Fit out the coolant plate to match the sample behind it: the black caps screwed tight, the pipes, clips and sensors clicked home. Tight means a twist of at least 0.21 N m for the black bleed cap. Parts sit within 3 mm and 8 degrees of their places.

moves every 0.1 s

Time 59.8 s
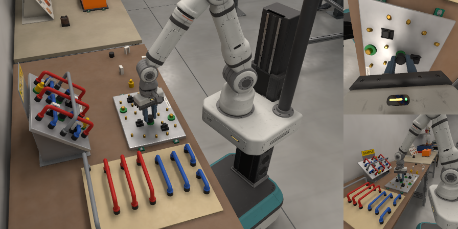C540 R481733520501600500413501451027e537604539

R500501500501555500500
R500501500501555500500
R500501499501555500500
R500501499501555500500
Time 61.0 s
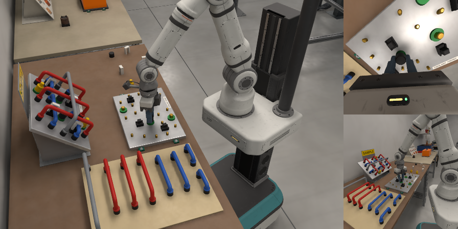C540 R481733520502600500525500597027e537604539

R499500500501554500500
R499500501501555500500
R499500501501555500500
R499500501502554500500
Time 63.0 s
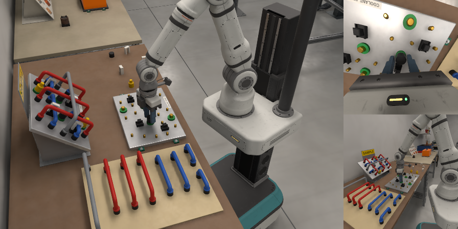C540 R481733520501600500562499421035e537604539

R500500500500460500500
R501500500499450500500
R501500500499446499500
R500500500500445499500
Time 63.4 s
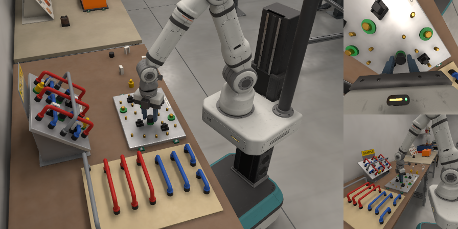C540 R481733520502600500597498474035e537604539

R499500500500445500500
R500500500499446500500
R500500501499446500500
R500500501500446500500
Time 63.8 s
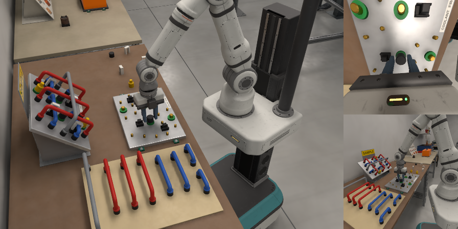C540 R481733520501600500587499549035e537604539

R500500500500445500500
R501499499499445499500
R500500500499446499500
R500500500500446500500
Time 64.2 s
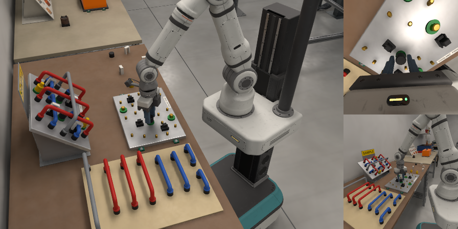C540 R481733520502600500527500596035e537604539

R500500500500445500500
R500499500500445500500
R500500501499446500500
R500500500499446500500
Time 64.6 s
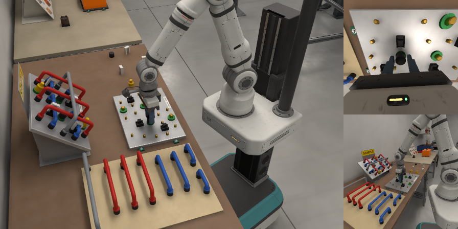C540 R481733520501600500452500588035e537604539

R500500500500446500500
R500500500500445500500
R500500500500445500500
R500500500499446499500
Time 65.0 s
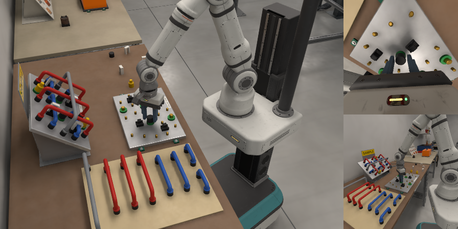C540 R481733520501600500404501529035e537604539

R500500500499446499500
R500500500500446500500
R500499500500445501500
R500499500499445500500
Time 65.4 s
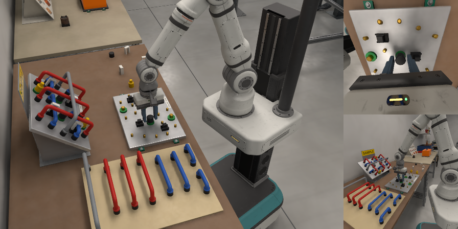C540 R481733520501600500411501454035e537604539

R500500500499446500500
R500500500500446500500
R501500500500446500500
R500500500500452500500
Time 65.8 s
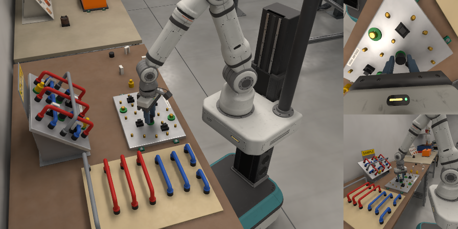C540 R481733520501600500469501405035e537604539

R500500500499465500500
R500500500499479500500
R500500500500491500500
hold
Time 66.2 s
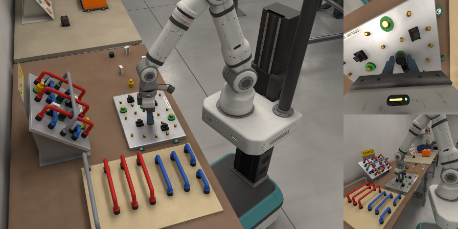C540 R481733520501600500504500400035e537604539

R500499500
hold
R500500501500500500465
R500500500
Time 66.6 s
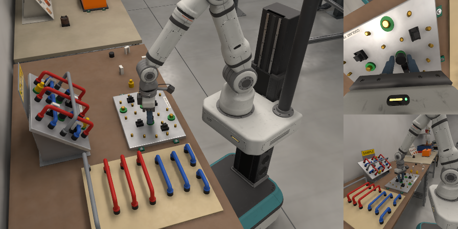C540 R481733520501600500504500400035e537604539

hold
hold
hold
hold
R500500500500504500500
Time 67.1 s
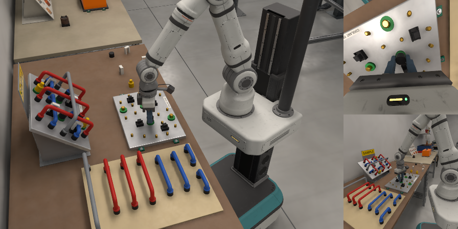C540 R481733520501600500503500400027e537604539

R500501500500512500500
R500501500500525500500
R500501500500540500500
R500501500500550500500
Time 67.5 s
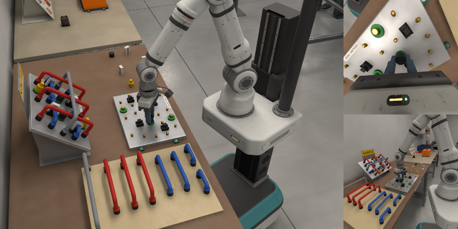C540 R481733520501600500462500407027e537604539

R500501500500554500500
R500501500501555500500
R500501500501555500500
R500501500501555500500
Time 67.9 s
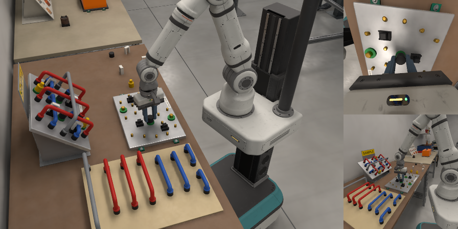C540 R481733520501600500408501460027e537604539

R500501500501555500500
R500501500501555500500
R500501500501555500500
R500501500501555500500
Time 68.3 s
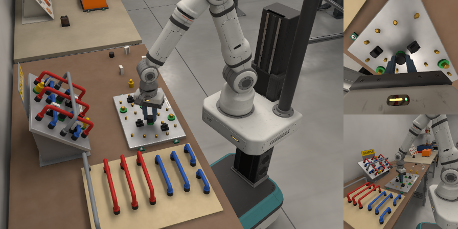C540 R481733520501600500407501536027e537604539

R499501500501554500500
R499501500501554500500
R499501500500555500500
R499501500500555500500
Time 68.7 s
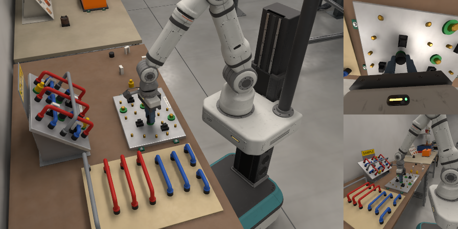C540 R481733520501600500459501591027e537604539

R499501500501554500500
R499501500501554500500
R499500500501555500500
R499500500501555500500
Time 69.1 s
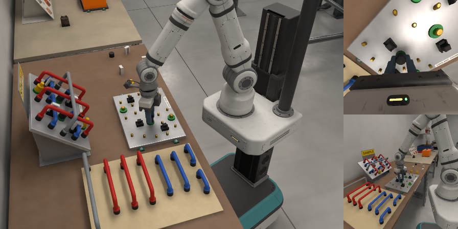C540 R481733520502600499534500594027e537604539

R499500500501555500500
R499500501502554500500
R499500501502554500500
R499500501502554500500
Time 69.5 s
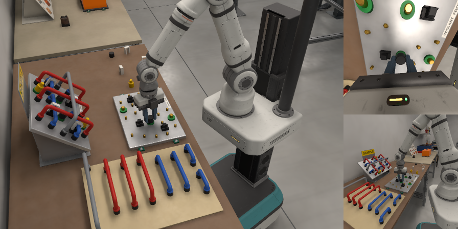C540 R481733520501600499590499543027e537604539

R499500501501555499500
R499500501501555499500
R500500501501555499500
R500500501501554499500
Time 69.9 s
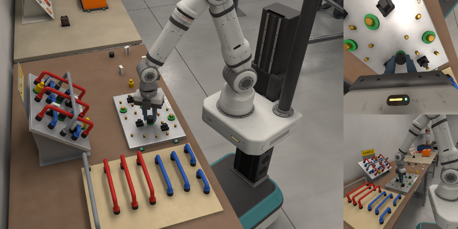C540 R481733520501600499595499467027e537604539

R500500501501554499500
R500500501501547499500
R500500501501536499500
R500500501501522500510
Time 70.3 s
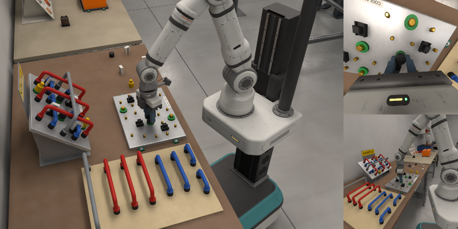C540 R481733520501600500559499420027e537604539

R500500500500509500508
R500500500500502500500
hold
R500499500500496500500
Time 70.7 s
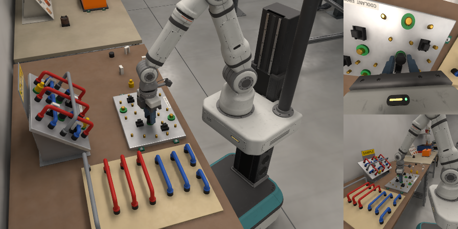C540 R481733520501600500556499417035e537604539

R500499500500488500500
R500500501500475500500
R500500500500460500500
R500500500500450500500
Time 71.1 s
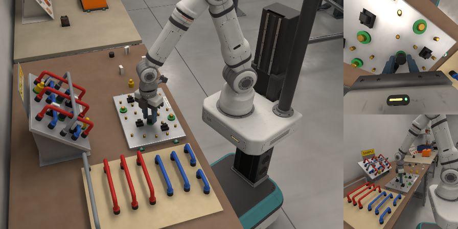C540 R481733520501600500585499448035e537604539

R500500500500446500500
R501500500500445499500
R500500500499445499500
R500500500499446500500
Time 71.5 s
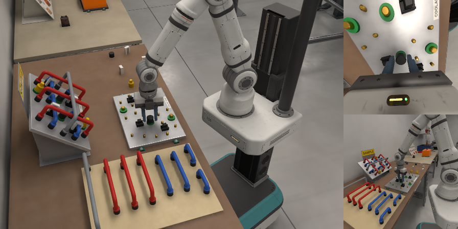C540 R481733520502600500597498523035e537604539

R500500501499446500500
R500499500500446500500
R500500500500446500500
R500500500500445500500
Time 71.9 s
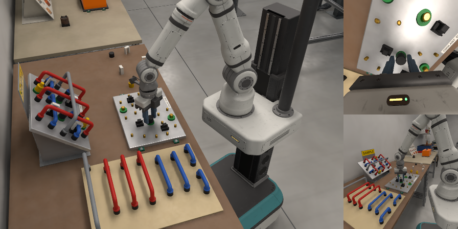C540 R481733520501600500554499584035e537604539

R500500500500445499500
R500500500499446499500
R500500500499446499500
R500500500499445500500
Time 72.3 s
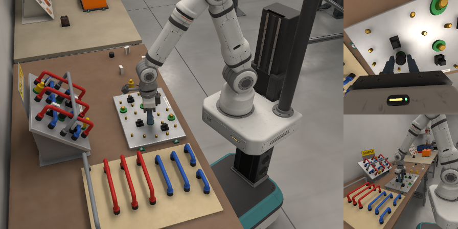C540 R481733520502600500480500598035e537604539

R500499500500445500500
R500500500500446500500
R500500500500446500500
R500500500499446500500
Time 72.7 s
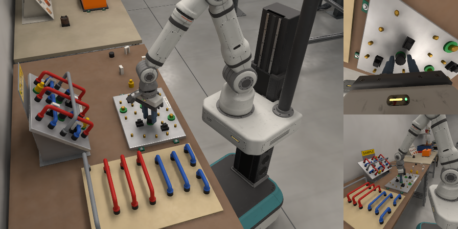C540 R481733520501600500417501556035e537604539

R500499500499445500500
R500500500499445500500
R501500500500446500500
R500500500500446500500
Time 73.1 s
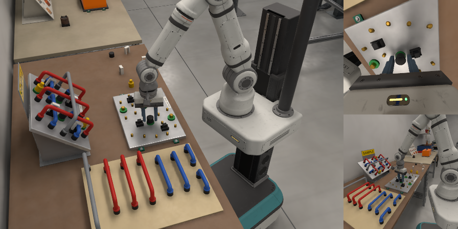C540 R481733520501600500402501482035e537604539

R500499500500446500500
R500500501499445500500
R500500500499445500500
R500500500500446500500
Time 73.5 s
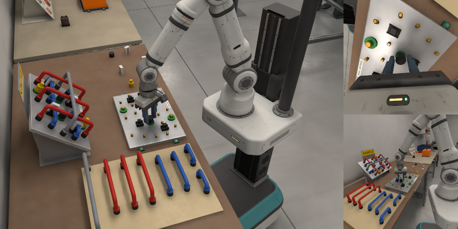C540 R481733520501600500443501418035e537604539

R500500500500446500500
R500500500500452500500
R500500500499465500500
R500500500499479500500
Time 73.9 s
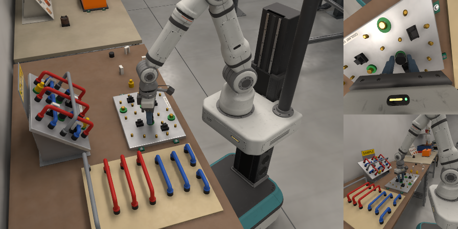C540 R481733520501600500499500400035e537604539

R500500500500491500500
hold
hold
hold
R500499501500500500465
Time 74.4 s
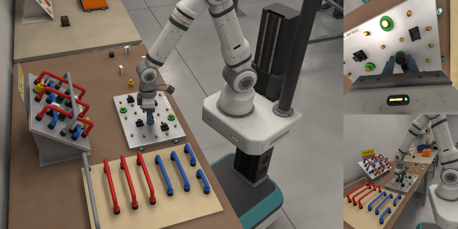C540 R481733520501600500504500400035e537604539

hold
R500500500
hold
hold
hold
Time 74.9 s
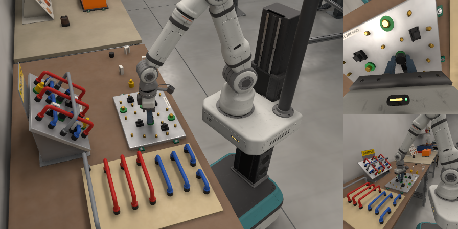C540 R481733520501600500504500400027e537604539

R500501500500504500500
R500501500500512500500
R500502500500525500500
R500502500500540500500
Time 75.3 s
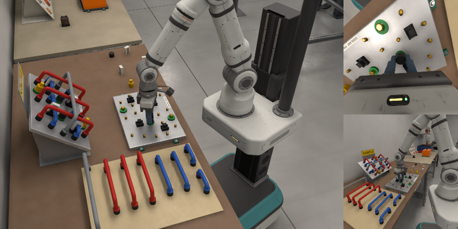C540 R481733520501600500480500402027e537604539

R500502500500551500500
R500502500501555500500
R500502500501556500500
R500502500501556500500
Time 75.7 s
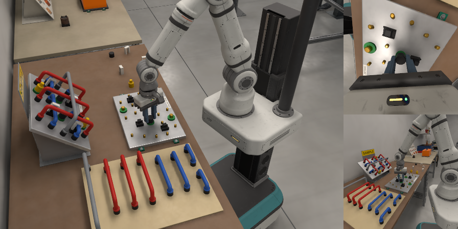C540 R481733520501600500417501444027e537604539

R500502500501556500500
R500502499501556500500
R500502499501556500500
R500501499501556500500
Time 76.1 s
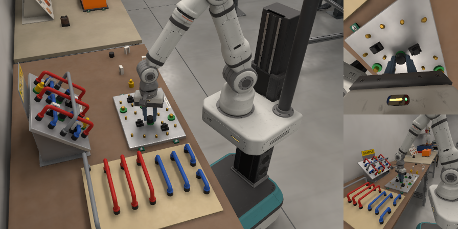C540 R481733520501600500402501519027e537604539

R500501499500556500500
R499501499500556500500
R499501499500556500500
R499501500500555500500
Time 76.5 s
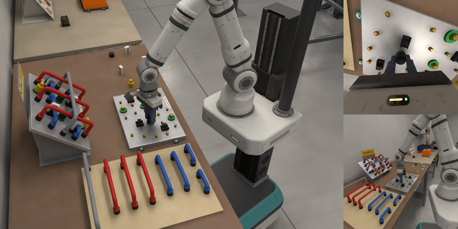C540 R481733520501600500444501583027e537604539

R499501500501555500500
R499501500501556500500
R499501500501556500500
R499501500500557500500
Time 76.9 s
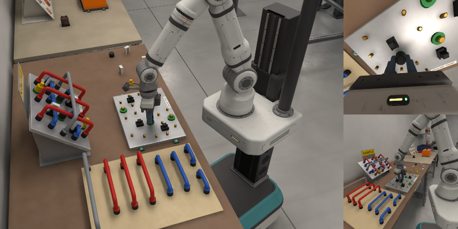C540 R481733520502600500517499599028e537604539

R500501500500551500500
R500501500500538500500
R500501500500523500500
R500501500501511500500
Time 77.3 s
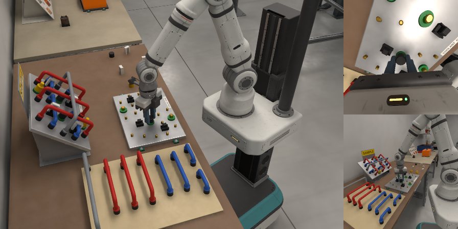C540 R481734520502600500559499581028e536604539

hold
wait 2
R500500500500501500510
R500500500500501500508
hold
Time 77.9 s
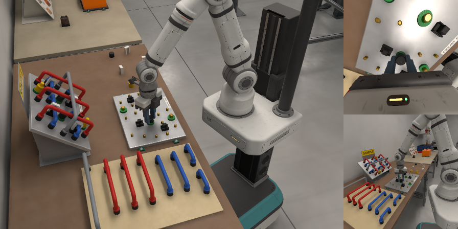C540 R481734520502600500560499580028e536604539

hold
hold
hold
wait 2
R500491500
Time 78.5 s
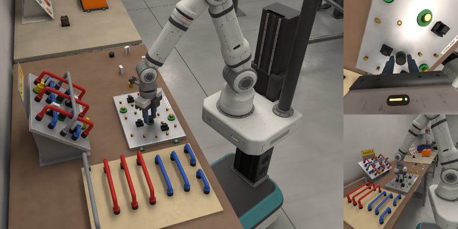C540 R481734520502600500561499580035e536604539

R500481501
R498471505500499500500
R495468512500498500500
R487476528500494500500
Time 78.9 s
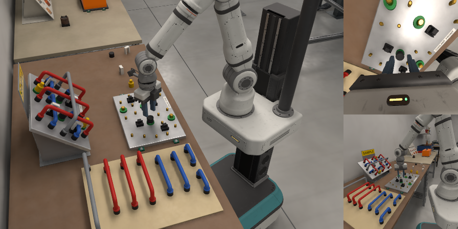C540 R480723522502600500559499580035e543602542

R481488544500491500500
R477498553500489500500
R477502555500489500506
R477503555500489500500
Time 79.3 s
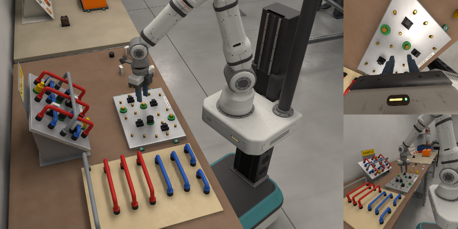C540 R471721541501600499548500588035e541602548

R477503556501489500500
R476503556501489500500
R476503555501489500500
R476504555501489500500
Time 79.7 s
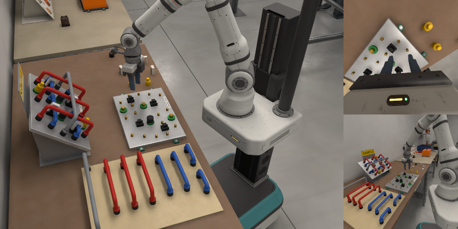C540 R461722564502600499533500594041e532606555

R477504555501489501500
R477504555500489501500
R477503555500489500500
R476504555500489500500
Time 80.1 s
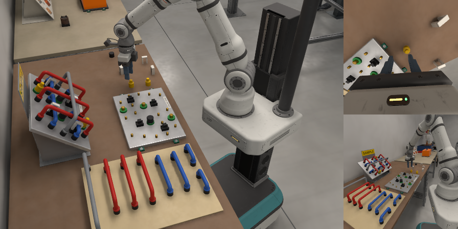C540 R451723586501600499518501598041e523611565

R476504554501488500500
R477503554501489501500
R477503554501489501500
R477503555500489500500
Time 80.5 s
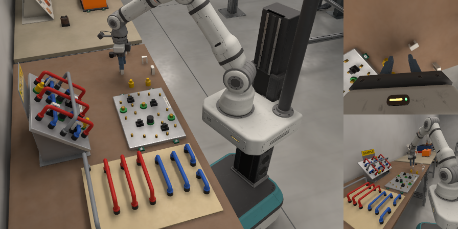C540 R441724608501600499502501600041e514619576

R476504555500489500500
R476504554500489500500
R477503554501489501500
R477503554501489501500
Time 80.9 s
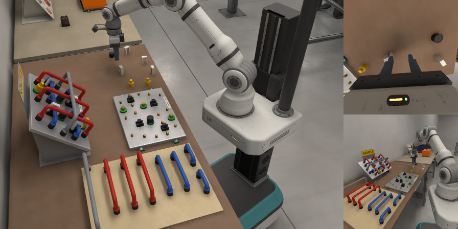C540 R431725630501600499486502599041e505632588

R477503554500489501500
R477504552500490500500
R479506548500491500500
R485510534501493500500
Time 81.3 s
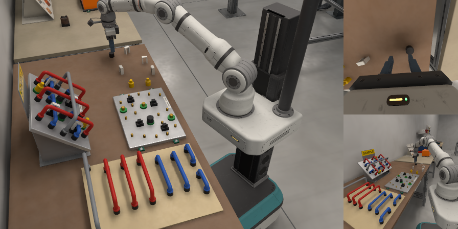C540 R422726651501600498472502596041e497654601

R492514519501496501500
R497513507
R499511502
R500507500
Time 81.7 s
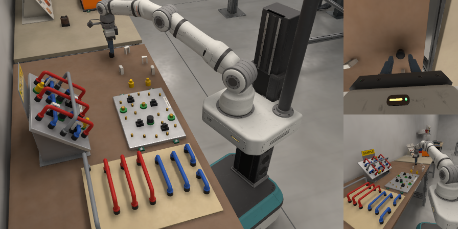C540 R419732657500600499468501595041e494662604

R500503499
hold
hold
R500506500
